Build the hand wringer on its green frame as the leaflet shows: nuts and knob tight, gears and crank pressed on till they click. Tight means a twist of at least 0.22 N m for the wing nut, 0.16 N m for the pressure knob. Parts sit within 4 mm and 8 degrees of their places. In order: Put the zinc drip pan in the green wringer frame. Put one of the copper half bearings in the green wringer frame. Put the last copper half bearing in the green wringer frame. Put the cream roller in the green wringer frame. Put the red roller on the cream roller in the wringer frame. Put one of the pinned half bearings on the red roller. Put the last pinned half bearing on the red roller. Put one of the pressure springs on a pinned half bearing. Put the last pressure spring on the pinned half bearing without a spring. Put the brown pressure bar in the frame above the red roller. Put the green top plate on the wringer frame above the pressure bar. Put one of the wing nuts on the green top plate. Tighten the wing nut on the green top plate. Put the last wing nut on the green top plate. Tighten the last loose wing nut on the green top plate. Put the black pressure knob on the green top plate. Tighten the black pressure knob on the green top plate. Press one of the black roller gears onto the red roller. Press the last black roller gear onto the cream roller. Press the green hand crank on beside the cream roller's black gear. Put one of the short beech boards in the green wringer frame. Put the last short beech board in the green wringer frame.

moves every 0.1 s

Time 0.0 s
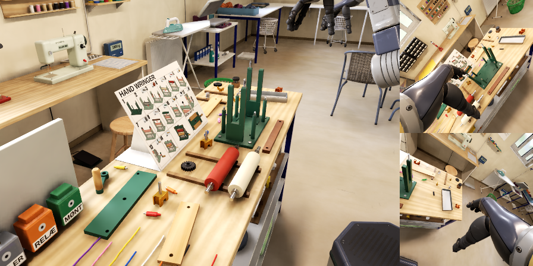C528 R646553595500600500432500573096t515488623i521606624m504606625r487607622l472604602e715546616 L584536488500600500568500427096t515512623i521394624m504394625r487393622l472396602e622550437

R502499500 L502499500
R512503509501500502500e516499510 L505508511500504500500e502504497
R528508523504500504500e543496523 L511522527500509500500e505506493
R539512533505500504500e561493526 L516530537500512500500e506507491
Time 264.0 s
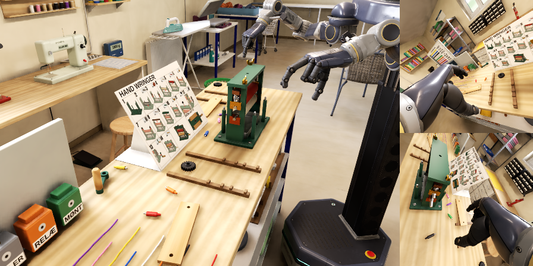C528 R560585615496600497417495444052t515501625i516593626m506544574r490540566l479539559e639568674 L569569448459591496590542510086t515504624i524403625m506402626r490460566l479461559e676572424

R495524547501502499500
R495524548501502499500
R494524548501502500500
R494523547501502500500e511510498
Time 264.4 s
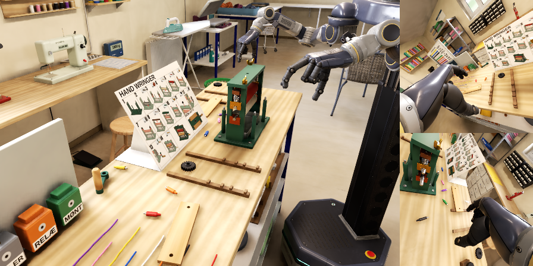C528 R557596636497600498416496446052t515501625i516593626m506544574r490540566l479539559e647577673 L569569448459591496590542510086t515504624i524403625m506402626r490460566l479461559e676572424

R495523547501502499500e508506499
R496524547501502499500e504507498
R495524547e500507498
R494524547501502500500e497505498
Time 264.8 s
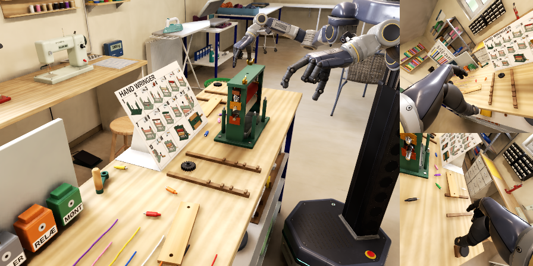C528 R555607658498600498414498448052t515501625i516593626m506544574r490540566l479539559e649580673 L569569448459591496590542510086t515504624i524403625m506402626r490460566l479461559e676572424

R495524547502502499500e493504498
R495522545502502499500e491502498
R497516533e491500499
R498509520e493498500
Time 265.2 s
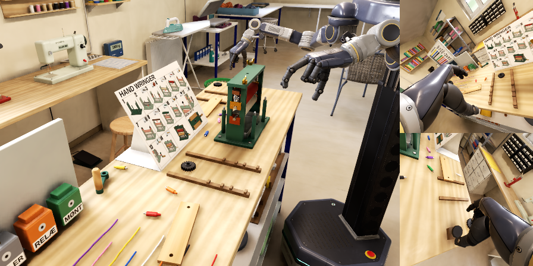C528 R552617676500600499413500451052t515501625i516593626m506544574r490540566l479539559e646581672 L569569448459591496590542510086t515504624i524403625m506402626r490460566l479461559e676572424

R499505511
R500503507501501500500
R501502505
R501502504
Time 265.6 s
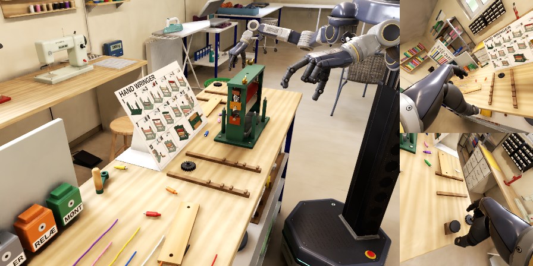C528 R552619680500600500413500451052t515501625i516593626m506544574r490540566l479539559e644581672 L569569448459591496590542510086t515504624i524403625m506402626r490460566l479461559e676572424

R500502503
R500502502
R501501500
R501500499
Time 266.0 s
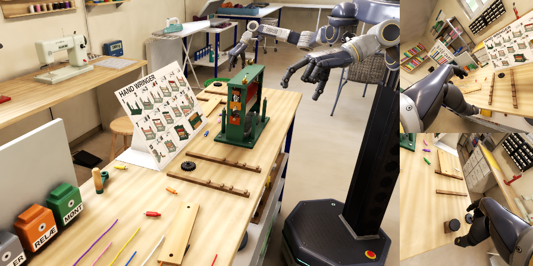C528 R551620681500600500413500451052t515501625i516593626m506544574r490540566l479539559e644581672 L569569448459591496590542510086t515504624i524403625m506402626r490460566l479461559e676572424

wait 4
R501499499
hold
hold
hold
R501513499500501500500t500507500i500493500
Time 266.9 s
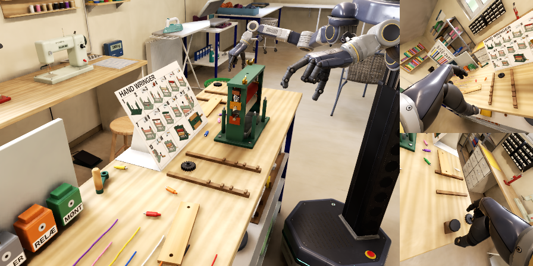C528 R551620681500600500413500451052t515501625i516593626m506544574r490540566l479539559e644581672 L569569448459591496590542510086t515504624i524403625m506402626r490460566l479461559e676572424

R502526498t500501500i500499500
R502528498t500507500i500494500m500500499r500500499l500500499
R501523499500501500500t500503500i500497500m500500501r500500501l501500500
R501516499i500497500m500500501
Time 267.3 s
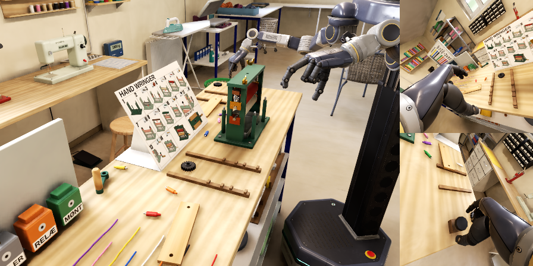C528 R552631681500600500412500453043t515507625i516587626m506544574r490540565l479539559e644587669 L569569448459591496590542510086t515504624i524403625m506402626r490460566l479461559e676572424

R501509500t500503500i499497500r500500501l500500501
R501504500e500499500
Rt500503500
Rt500504500i500497500m500500499r500500499l500500499
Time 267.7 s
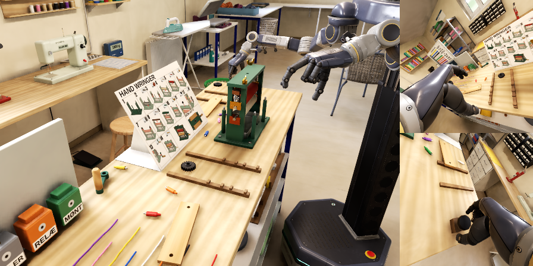C528 R552634681500600500412500453039t515509625i515584626m506544575r490540566l478539560e645588669 L569569448459591496590542510086t515504624i524403625m506402626r490460566l479461559e676572424

Rt500511499i501490499m500500497r500500497l501500497
Rt500504500i500496500m500500499r500501500l501500500
Rt500509500i500490500m500500501r500500501
Rt500509500i500488500
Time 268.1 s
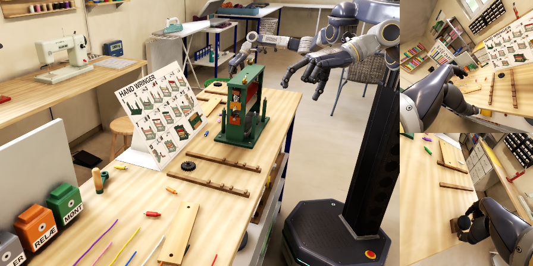C528 R552634681500600500412500453028t515517625i515577626m506543574r490540566l479539559e645588669 L569569448459591496590542510086t515504624i524403625m506402626r490460566l479461559e676572424

Rt500510500i500487500
Rt500501499i500496499
Rt501509498i502489497m500500498r500500498l500500498
Rt501516496i502483495m500500497r500500497
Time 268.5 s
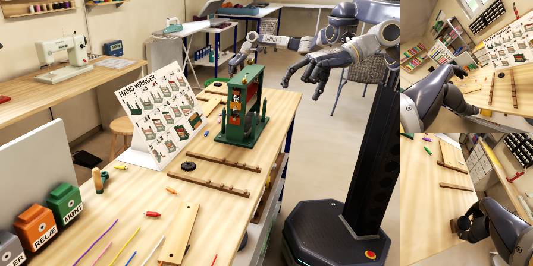C528 R551634681500600500412500453023t515519625i515572626m506544574r490540566l479539559e645588669 L569569448459591496590542510086t515504624i524403625m506402626r490460566l479461559e676572424

Rt501519496i502481495m500500497r500500497l501500497
Rt501520495i502480495m500500497r500500497
Rm500500497r500500497l501500497
Rm500500497r500500497
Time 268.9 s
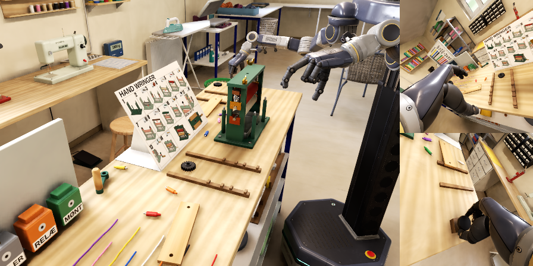C528 R552634681500600500412500453022t515521624i514571626m506544570r490540562l480539556e645588669 L569569448459591496590542510086t515504624i524403625m506402626r490460566l479461559e676572424

Rt501519496m500500497r500500497l500500498
Rm500500497r500500497l500500498
hold
R501498500m500500497r500501498l500501498
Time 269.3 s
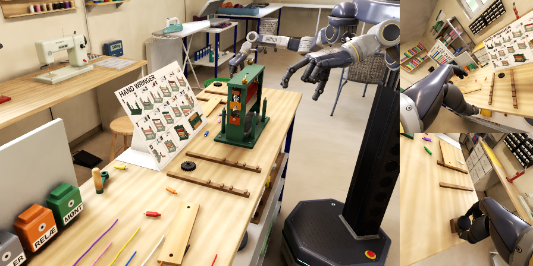C528 R552634681500600500412500453022t515521624i514571626m506544566r491540559l479539553e645588669 L569569448459591496590542510086t515504624i524403625m506402626r490460566l479461559e676572424

R501494500
R501488500
R501480500m500501498r499501499l500501499
R501474500
